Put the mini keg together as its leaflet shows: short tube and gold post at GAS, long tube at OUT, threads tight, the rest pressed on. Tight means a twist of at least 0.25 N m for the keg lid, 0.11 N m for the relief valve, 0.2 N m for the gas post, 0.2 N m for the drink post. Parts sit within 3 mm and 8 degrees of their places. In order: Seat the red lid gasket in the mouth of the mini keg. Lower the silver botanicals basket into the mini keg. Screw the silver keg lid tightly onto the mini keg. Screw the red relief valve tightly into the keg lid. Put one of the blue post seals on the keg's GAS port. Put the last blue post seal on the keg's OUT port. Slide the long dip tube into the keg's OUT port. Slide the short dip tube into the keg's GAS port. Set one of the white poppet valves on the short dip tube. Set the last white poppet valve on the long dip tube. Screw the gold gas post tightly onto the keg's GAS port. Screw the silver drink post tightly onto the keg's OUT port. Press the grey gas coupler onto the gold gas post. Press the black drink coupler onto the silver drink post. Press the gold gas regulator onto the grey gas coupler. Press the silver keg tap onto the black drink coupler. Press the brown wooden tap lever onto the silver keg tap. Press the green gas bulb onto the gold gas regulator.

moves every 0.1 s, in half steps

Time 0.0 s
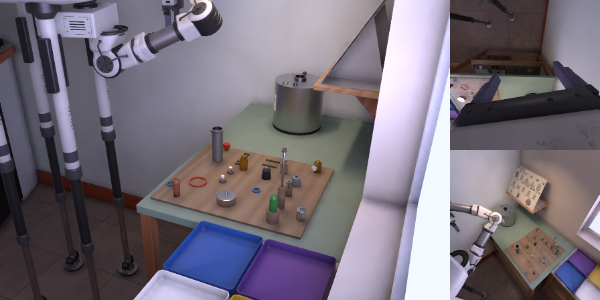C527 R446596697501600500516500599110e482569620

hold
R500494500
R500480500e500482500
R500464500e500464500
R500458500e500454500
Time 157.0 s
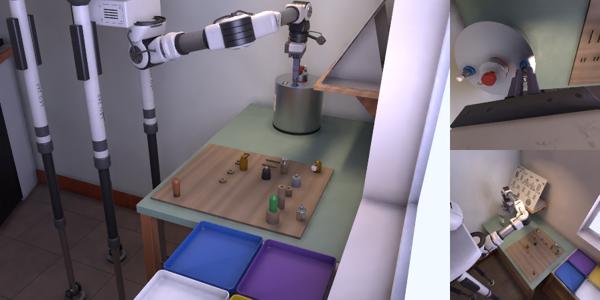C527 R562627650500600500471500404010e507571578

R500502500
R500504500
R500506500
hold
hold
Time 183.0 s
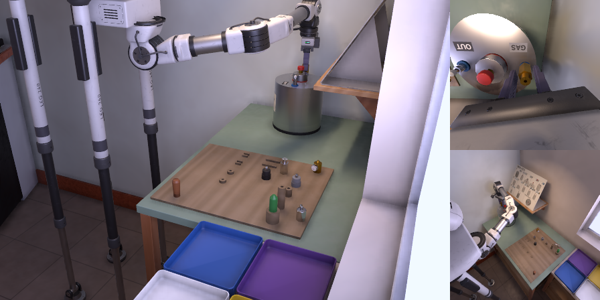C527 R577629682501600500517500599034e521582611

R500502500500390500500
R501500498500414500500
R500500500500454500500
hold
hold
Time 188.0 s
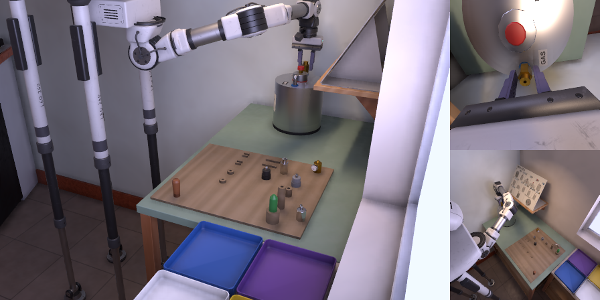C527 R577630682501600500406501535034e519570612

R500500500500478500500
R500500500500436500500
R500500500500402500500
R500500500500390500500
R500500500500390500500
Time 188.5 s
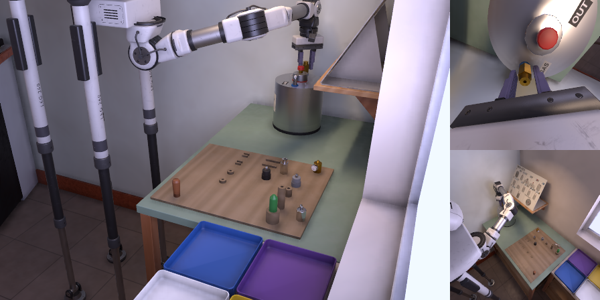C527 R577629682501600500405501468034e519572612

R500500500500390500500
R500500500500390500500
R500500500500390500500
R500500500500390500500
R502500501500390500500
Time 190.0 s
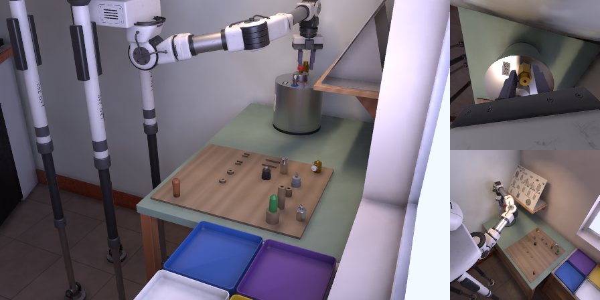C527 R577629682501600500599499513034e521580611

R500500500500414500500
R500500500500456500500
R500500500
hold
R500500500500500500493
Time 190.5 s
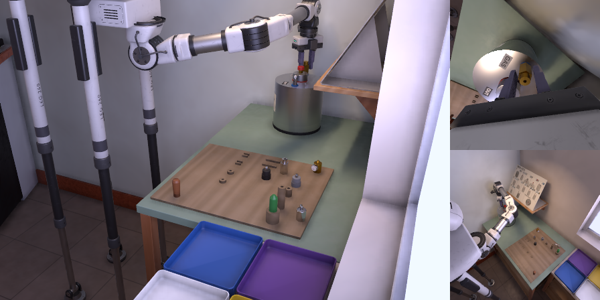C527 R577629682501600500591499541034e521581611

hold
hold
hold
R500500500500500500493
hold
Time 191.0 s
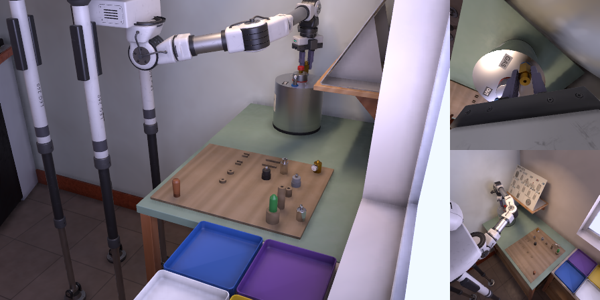C527 R577629682501600500591499541025e521581611

hold
hold
R500500500500524500493
R500500500500568500500
R500500500500602500500e500500500
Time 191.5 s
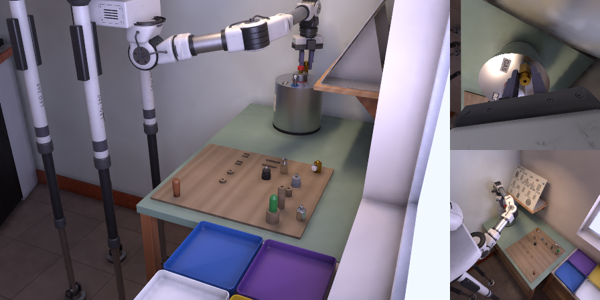C527 R577629682501600500599499512025e521581611

R500500500500614500500
R500500500500616500500
R500500500500618500500
R500500500500618500500
R500500500500616500500
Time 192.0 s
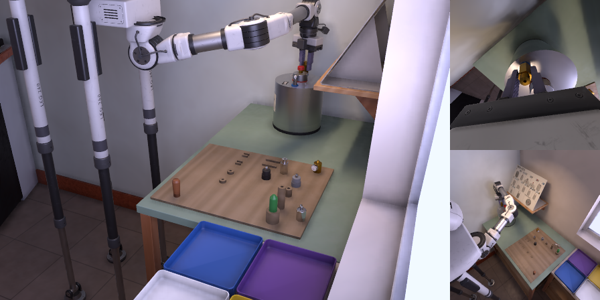C527 R577629682501600500561499421025e521579611

R500500500500616500500
R500500500500616500500
R501500498500616500500
R501500498500616500500
R501500498500616500500
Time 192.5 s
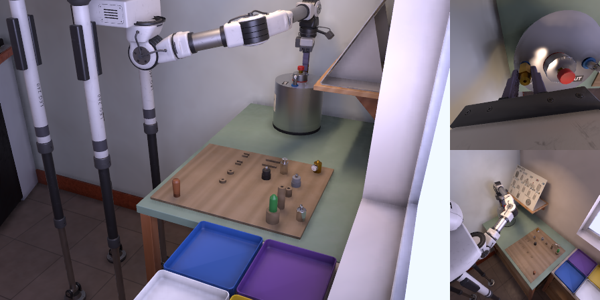C527 R577630682500600500465500406025e520577611

R501500498500618500500
R501500498500620500500
R500500500500620500500
R500500500500594500500
R500500500500548500500
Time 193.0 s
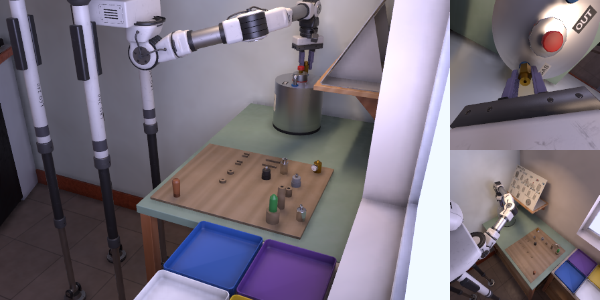C527 R577630682501600500406501467026e519573612

hold
R500500500500504500500
hold
hold
R500500500500502500515
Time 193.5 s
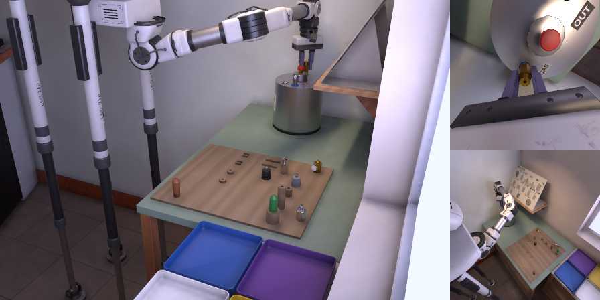C527 R577630682501600500404501472025e519573612

R500500500500502500511
hold
hold
hold
hold
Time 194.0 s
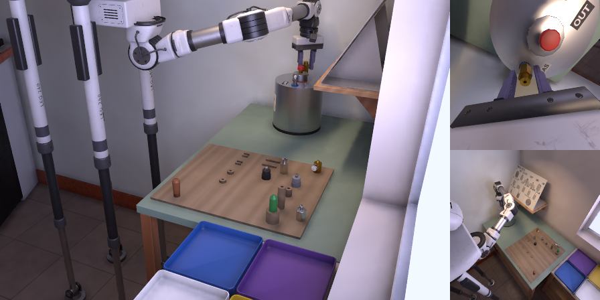C527 R577630682501600500404501473036e519573612

hold
hold
R500464500
R498430495500498500508
R491412473500486500500
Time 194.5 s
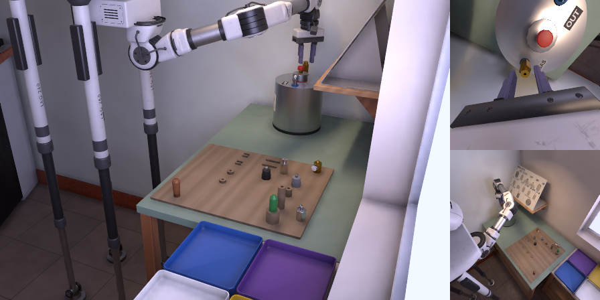C527 R576621681501600500404501472036e519570612

R483424443500472500500
R475452414500458500500
R468484397500446500500
R462508390500436500500e468512387
R459520391499430502500
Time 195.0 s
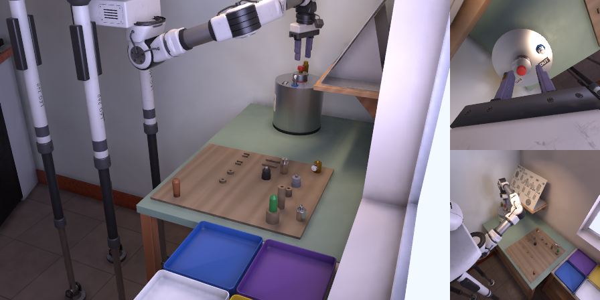C527 R568614658501600500426501433044e511565591

R457528392499426502500
R456530394500424500500
R452530397500422500500
R451532399499418502500
R450534398499418502500
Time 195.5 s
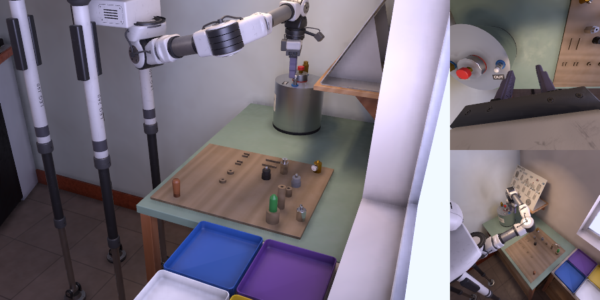C527 R556622631501600500486500401044e498572566

R449534399499418502500
R451534399500418500500
R454534398500418500500
R460536394500420500500e422552436
R468538393499422502500
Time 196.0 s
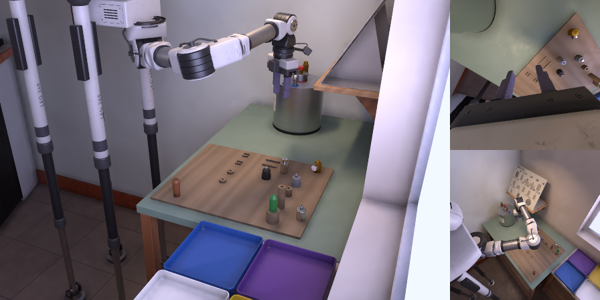C527 R544630605501600501555500416044e478584546

R480538390497426501500
R492538389497430501500
R502538390500436500500
R511540390500442500500
R520546394500456500500
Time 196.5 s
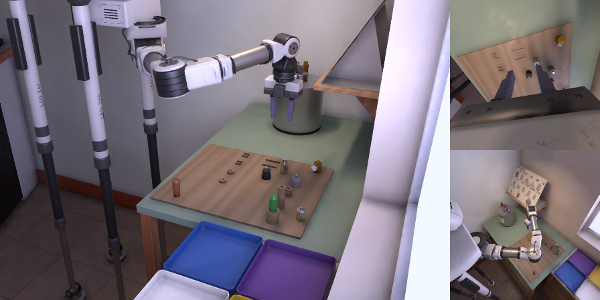C527 R543640577501600500591500459044e462593538

R522556409500470500500
R516574443498484499500
R508590479
R503584499
R499562502
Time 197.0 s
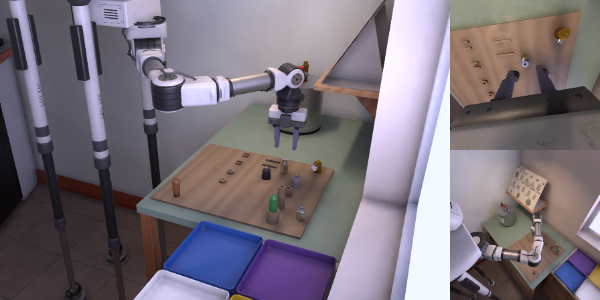C527 R545658567500600500595500469044e460602537

R499532502
hold
R502500501500500500500
R500500500
R500504500
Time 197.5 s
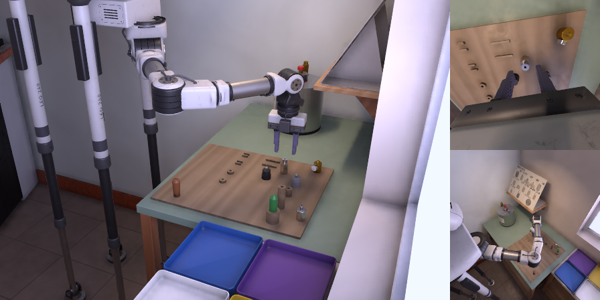C527 R545662567501600500595499469044e460604537

R500520500e497520501
R501540498e503526504
R500552500e503526504
R501550498e503522504
R500540500e496524503
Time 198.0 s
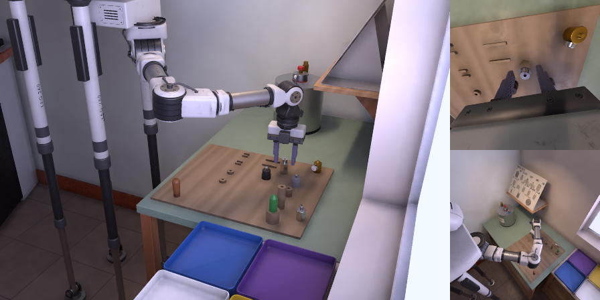C527 R545673566500600500595500468044e460609538

R500528500e501514503
R500518500e499510502
R500512500e502504501
Re502500501
hold
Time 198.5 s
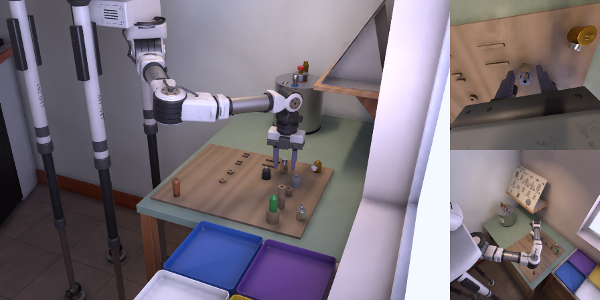C527 R545676567500600500595499468044e460612538

hold
R500500500500500500468
hold
hold
hold
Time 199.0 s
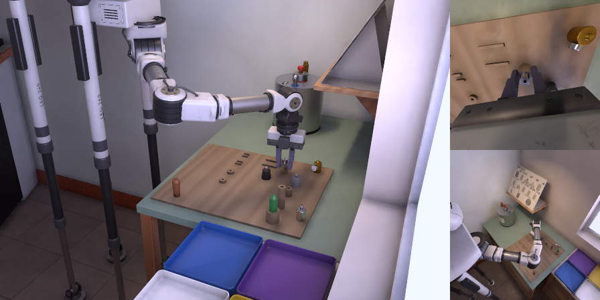C527 R545676567500600500595499468026e460612538

hold
hold
hold
hold
R500470500
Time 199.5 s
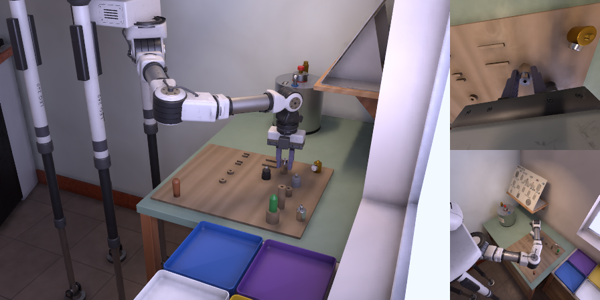C527 R545676567500600500595500468026e460612538

R500436500
R500406500
R500396500
R501390498e505448498
R500388500500498500500e507450499
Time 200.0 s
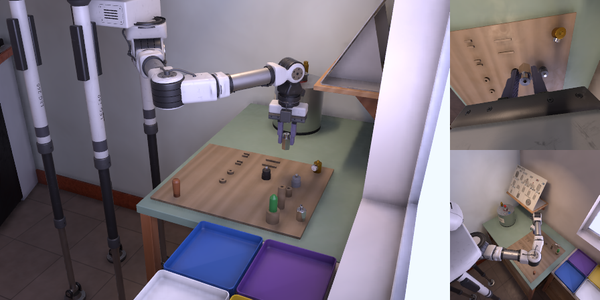C527 R545654566501600500595499468026e460600537

R500386504500482500500
R500384513500464500500
R504388529500444500500e516420512
R506394543500430500500e522412519
R509406564499420502500e527412527
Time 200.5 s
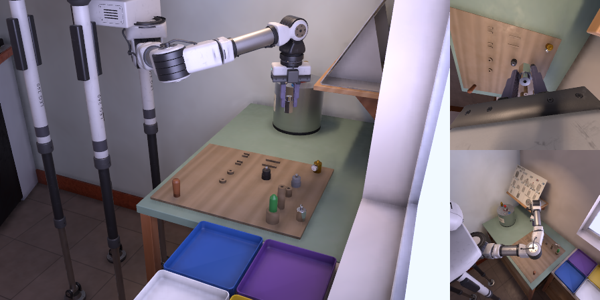C527 R546623573501600499599499512026e463583539

R510418580499416502500e539438530
R513432593500412500500e549460533
R514448598502410501500e554474535
R515458601502408501500e553462541
R517464602500408500500e556468545
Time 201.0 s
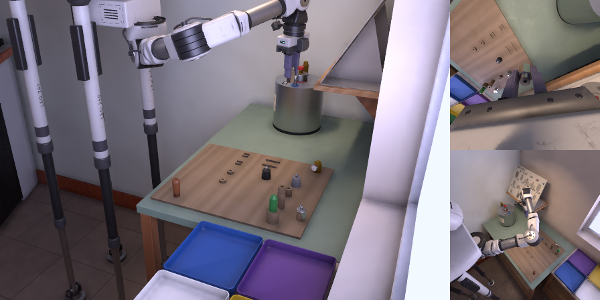C527 R550608598500600500561500579026e475570548

R518470604500408500500e561484548
R522476606500408500500
R523480609502408501500
R524486612500410500500
R524496614501414498500
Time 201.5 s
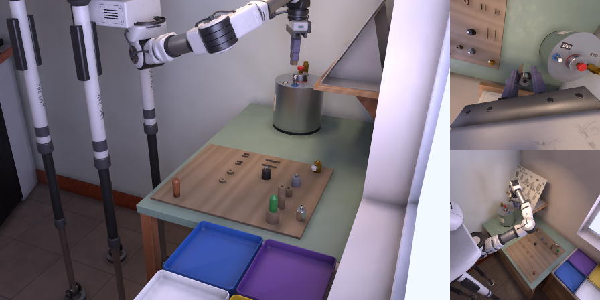C527 R556603625500600499484501599026e493569562

R525506612501420498500
R525526608500426500500
R523544598500436500500
R517552570501460498500
R509548540
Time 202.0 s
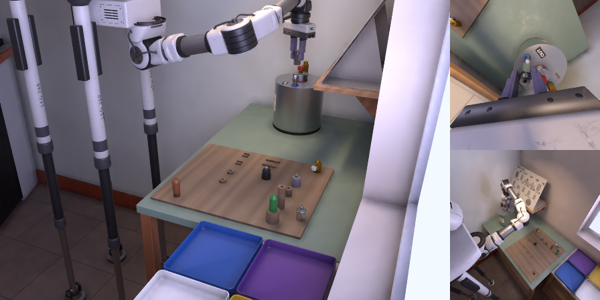C527 R562611649501600500437501578026e508574579

R502530514
hold
hold
hold
R500518500
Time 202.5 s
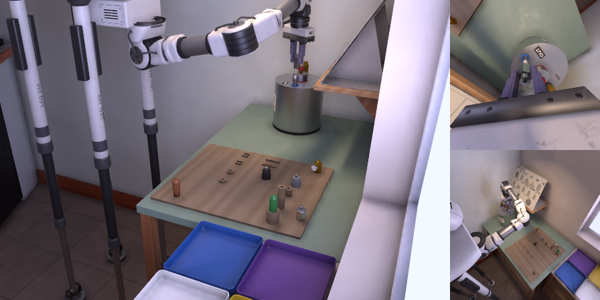C527 R562614650501600500437501578026e509576579

R497536501
R497548501
R498544499
R500536500
R500524500
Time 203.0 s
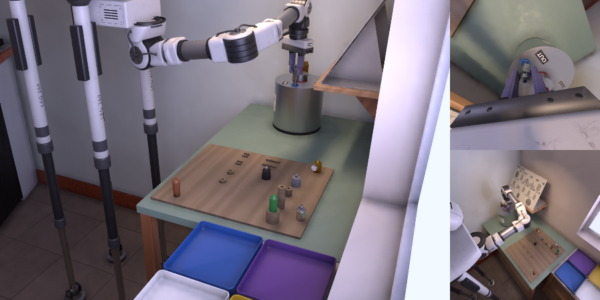C527 R562625650501600500437500578026e509581578

R500514500
R500508500
R500504500
hold
hold
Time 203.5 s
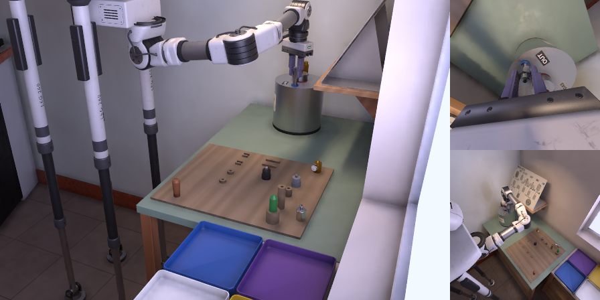C527 R562626650501600500437501578026e509582577

R500506500
R500512500
R500514500
R500510500
R500506500
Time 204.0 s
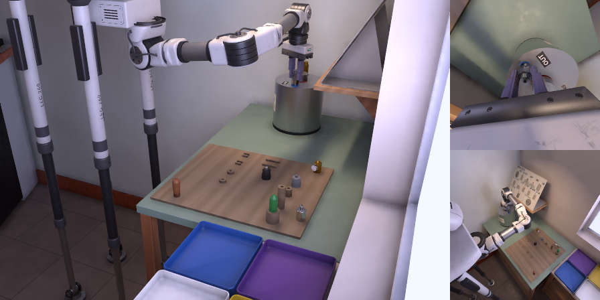C527 R562629650501600500437501578026e509583577

hold
hold
R500502500500544500500
R500502500499590502500
R500502500500612500500
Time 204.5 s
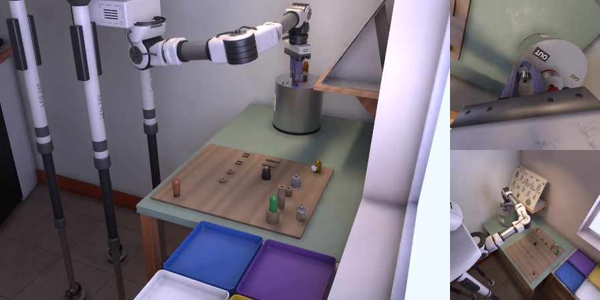C527 R562629650501600500473500596026e509582577

R500502500500614500500
R500502500502614501500
R500502500502614501500
R500502500500614500500
R502502501500614500500
